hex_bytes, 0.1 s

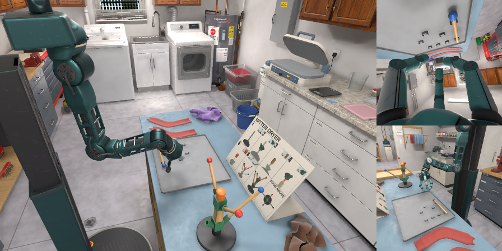R -72 700 918, -3 60 80, -76 -53 37, 30, tips 0 -34 153, 16 9 152, -15 9 153. Base. Camera 834, 0 52 85, 100 -1 0

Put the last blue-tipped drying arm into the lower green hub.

81482A85983389F764CC6800800800800800800800800800800800800
